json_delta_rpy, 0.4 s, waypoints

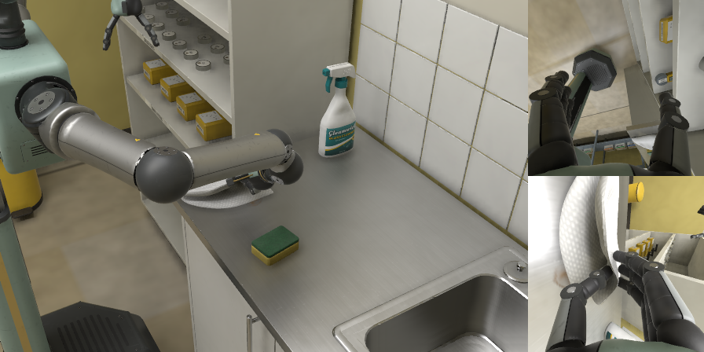R 474 -299 978, -3 82 -57, -9 56 82, 7, tips 0 -14 145, 23 5 147, 0 11 149, -23 5 146. L 428 322 1108, -5 -13 -99, 90 -43 0, 126, tips 0 76 145, 23 -74 147, 0 -74 147, -23 -74 147. Camera -122 -1430 1875, 41 71 -58, 86 -50 0

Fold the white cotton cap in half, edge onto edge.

{"right": {"position": {"x": -0.6, "y": -8.9, "z": -12.0}, "rotation": {"roll": 0.3, "pitch": -0.1, "yaw": 0.2}, "grip": 0.39, "thumb": {"thumb_x": 0.0, "thumb_y": -21.0, "thumb_z": 0.0}, "index": {"index_x": 0.0, "index_y": 28.1, "index_z": -1.1}, "middle": {"middle_x": 0.0, "middle_y": 22.1, "middle_z": -2.0}, "ring": {"ring_x": 0.0, "ring_y": 27.0, "ring_z": 0.0}}, "left": {"position": {"x": 0.2, "y": -0.2, "z": 0.1}, "rotation": {"roll": 0.1, "pitch": 0.3, "yaw": -0.4}}}
